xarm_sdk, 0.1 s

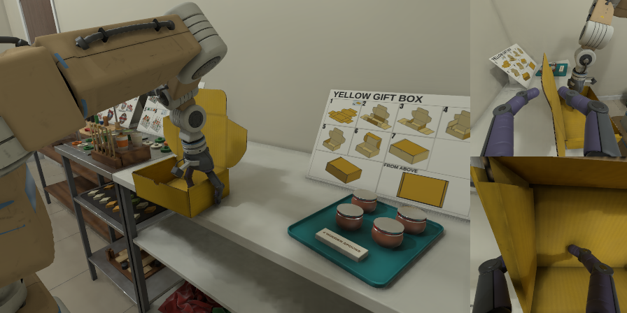R 482 -80 818, 21 5 -98, -8 100 3, 64, tips 0 -41 146, 0 40 146. L 550 110 1080, 10 -96 -26, -99 -6 -14, 31, tips 0 24 145, 0 -23 146. Base. Camera 4 -608 1178, 71 62 -33, 65 -76 -3
right.set_servo_cartesian([482.4, -79.9, 817.8, 178.2, 12.1, -176.1])
right.set_gripper_position(433)
right.move_thumb(0.0, -41.0, 146.1)
right.move_index(0.0, 39.9, 146.4)
left.set_servo_cartesian([550.1, 110.0, 1080.4, -152.1, -72.7, -113.2])
left.set_gripper_position(209)
left.move_thumb(0.0, 24.4, 145.4)
left.move_index(0.0, -23.3, 145.8)
base.move(0.0, 0.0, 0.0)

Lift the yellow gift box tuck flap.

right.set_servo_cartesian([481.1, -81.3, 806.9, 180.2, 11.8, -175.9])
right.set_gripper_position(499)
right.move_thumb(0.0, -40.0, 145.3)
right.move_index(0.0, 49.6, 148.6)
left.set_servo_cartesian([554.4, 84.4, 1074.7, -151.1, -72.7, -114.1])
left.set_gripper_position(217)
left.move_thumb(0.0, 25.1, 146.3)
left.move_index(0.0, -24.2, 146.5)
base.move(0.0, 0.1, 0.0)
